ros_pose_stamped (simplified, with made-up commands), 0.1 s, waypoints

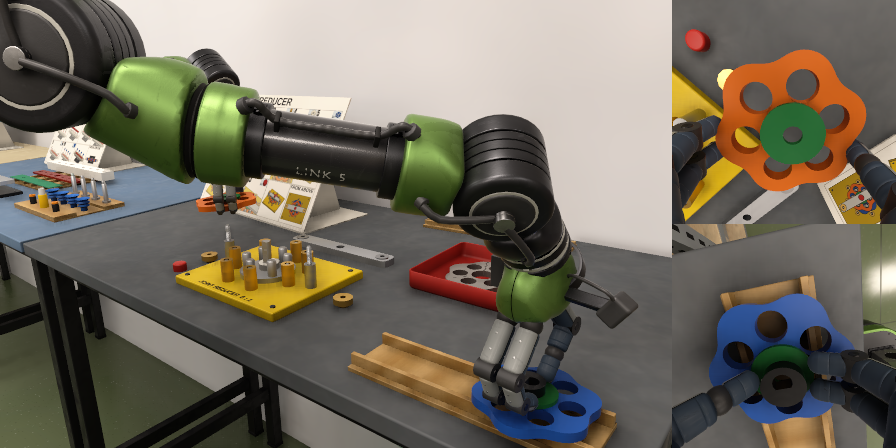R 345 -461 883, 0 0 -100, -99 10 0, 36, tips 0 -27 129, 12 26 130, -12 26 131. L 515 202 951, 0 0 -100, 77 64 0, 100, tips 0 59 146, 12 -58 146, -12 -57 146. Base. Camera -124 -647 1202, 71 65 -29, 67 -74 -4
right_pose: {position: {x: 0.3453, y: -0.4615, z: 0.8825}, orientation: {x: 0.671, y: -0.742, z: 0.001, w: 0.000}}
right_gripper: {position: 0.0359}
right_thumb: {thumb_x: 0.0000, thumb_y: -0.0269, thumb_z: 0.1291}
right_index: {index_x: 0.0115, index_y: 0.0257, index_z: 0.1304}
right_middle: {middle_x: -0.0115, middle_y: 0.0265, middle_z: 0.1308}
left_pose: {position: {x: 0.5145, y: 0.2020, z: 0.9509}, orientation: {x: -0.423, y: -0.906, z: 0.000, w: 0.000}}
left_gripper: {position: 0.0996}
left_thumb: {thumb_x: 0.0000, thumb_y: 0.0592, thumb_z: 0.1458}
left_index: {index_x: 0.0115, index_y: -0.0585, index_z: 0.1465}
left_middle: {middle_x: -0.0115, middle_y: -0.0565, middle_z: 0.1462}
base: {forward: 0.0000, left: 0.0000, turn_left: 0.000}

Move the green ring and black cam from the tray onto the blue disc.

right_pose: {position: {x: 0.3452, y: -0.4614, z: 0.8838}, orientation: {x: 0.671, y: -0.742, z: 0.002, w: 0.000}}
right_gripper: {position: 0.0381}
right_thumb: {thumb_x: 0.0000, thumb_y: -0.0289, thumb_z: 0.1291}
right_index: {index_x: 0.0115, index_y: 0.0272, index_z: 0.1305}
right_middle: {middle_x: -0.0115, middle_y: 0.0280, middle_z: 0.1308}
left_pose: {position: {x: 0.5139, y: 0.2023, z: 0.9512}, orientation: {x: -0.423, y: -0.906, z: 0.000, w: -0.001}}
left_gripper: {position: 0.0850}
left_thumb: {thumb_x: 0.0000, thumb_y: 0.0402, thumb_z: 0.1475}
left_index: {index_x: 0.0115, index_y: -0.0429, index_z: 0.1476}
left_middle: {middle_x: -0.0115, middle_y: -0.0434, middle_z: 0.1468}
base: {forward: 0.0004, left: -0.0003, turn_left: 0.000}
